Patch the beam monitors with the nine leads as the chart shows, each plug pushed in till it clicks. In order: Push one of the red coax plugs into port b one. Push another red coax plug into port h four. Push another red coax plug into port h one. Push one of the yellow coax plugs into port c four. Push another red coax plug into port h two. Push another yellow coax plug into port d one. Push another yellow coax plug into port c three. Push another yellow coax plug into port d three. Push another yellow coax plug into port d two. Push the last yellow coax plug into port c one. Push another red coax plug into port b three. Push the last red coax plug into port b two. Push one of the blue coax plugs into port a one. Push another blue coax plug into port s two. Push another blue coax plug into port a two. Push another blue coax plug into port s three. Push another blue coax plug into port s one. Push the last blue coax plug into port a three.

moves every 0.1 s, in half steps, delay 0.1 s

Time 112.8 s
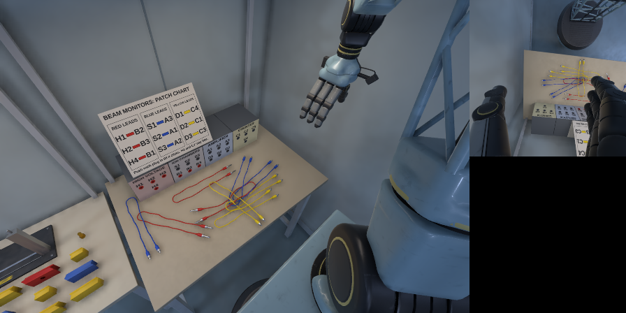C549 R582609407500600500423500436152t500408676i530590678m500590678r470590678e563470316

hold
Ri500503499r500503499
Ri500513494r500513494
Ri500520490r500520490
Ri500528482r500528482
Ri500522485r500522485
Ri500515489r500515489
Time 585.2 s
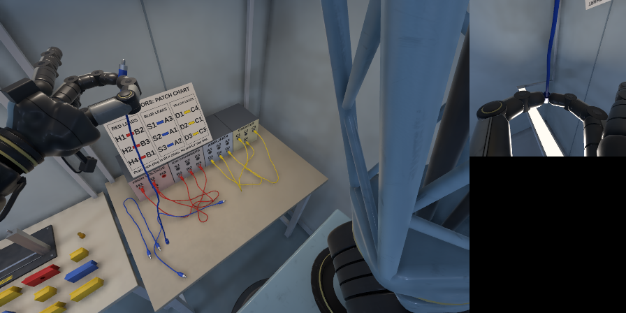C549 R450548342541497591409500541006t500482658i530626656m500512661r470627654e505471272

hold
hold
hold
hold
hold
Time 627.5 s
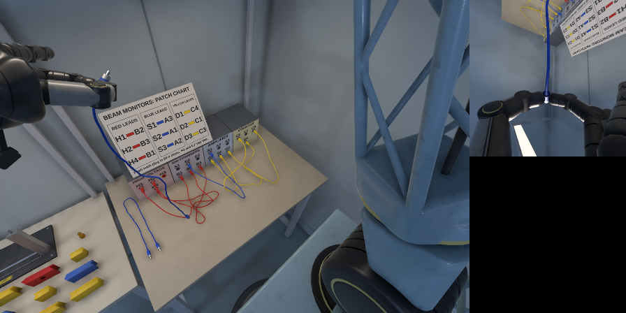C549 R444549336537547580409499543006t500483658i530625656m500512661r470618663e522469300

R517546528497498503500
R516540527497498503500
R516536524497498503500
R514536523499496501500
R514536523497496503500
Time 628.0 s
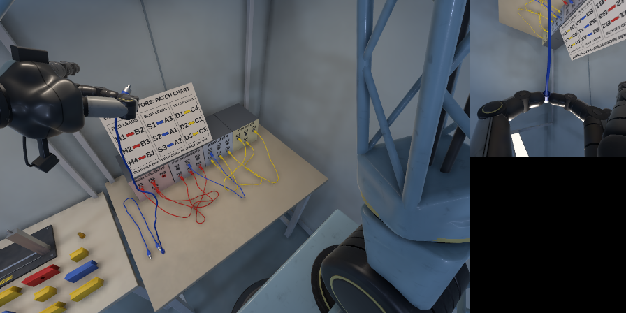C549 R448558342535548580409498541006t500483658i530625656m500512661r470618663e524469302

R514536525497496503500
R514538528497496503500
R514542528497494503500
R517544528497494503500
R517542528497492503500
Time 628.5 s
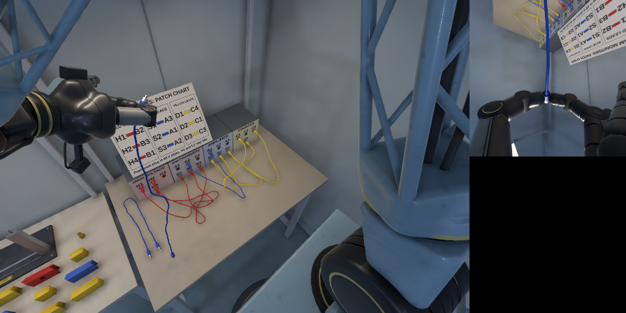C549 R452570349530551581407497537006t500483658i530625656m500512661r470618663e525469304

R517542528496492504500
R517542528494494503500e513502515
R517542528494494503500
R516542530497492503500
R516540530497490503500
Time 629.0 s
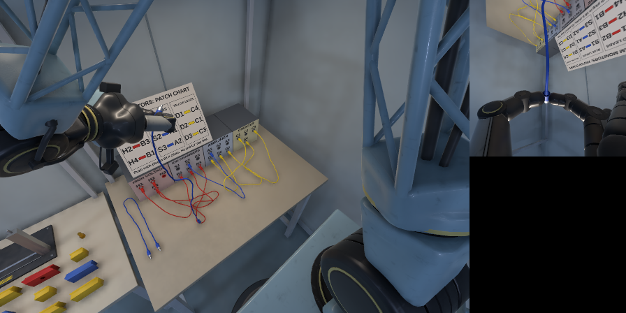C549 R455580356525554581405496532006t500483658i530625656m500512661r470618663e527470308

R516540530496490504500
R517542531494492503500
R520550534494490503500
R530574552492484506500
R543600573489476509500
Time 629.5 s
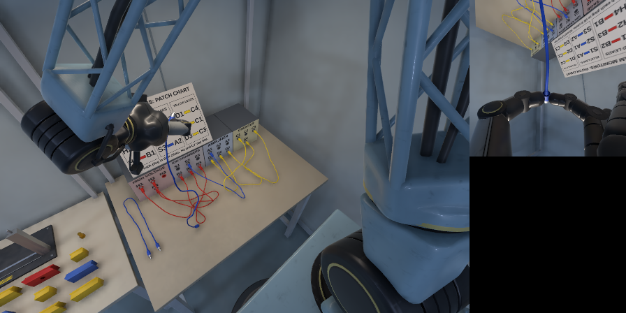C549 R460593365516558580403494523006t500482659i530625656m500512661r470618663e530470312

R554614590486472509500e536518563
R557616596486468509500e543526579
R556612592486468509500e549532587
R553608586486468506500e554540593
R553606583486468506500e563552604
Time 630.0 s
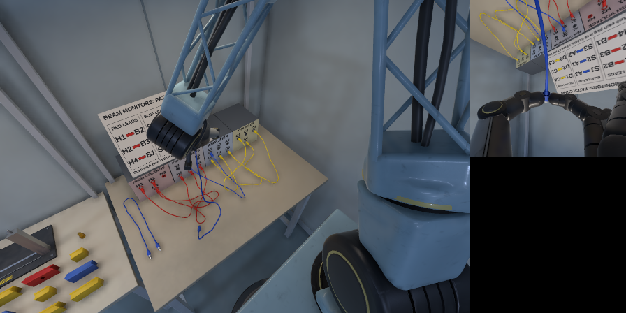C549 R472621388493567574400490499006t500482659i530625656m500511661r470618663e539478332

R553608586486468506500e576566611
R553610586487468504500e585578616
R553612586489470503500e595592614
R550612583490470504500
R549612582490472504500
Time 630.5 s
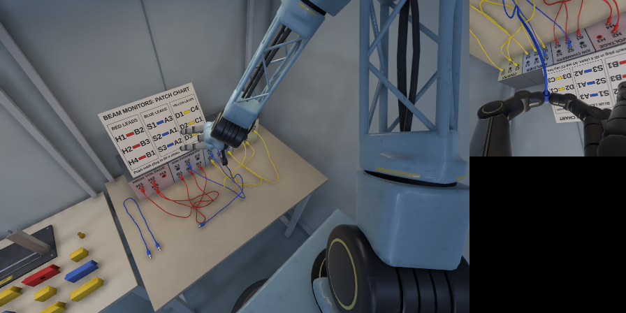C549 R484650409473574562404487475006t500482659i530625656m500511661r470618663e559498360

R546612579492472503500
R541618575493474501500e553600572
R540626571496474501500e517596565
R534634559497476500500e490598564
R527638549500478500500e478606562
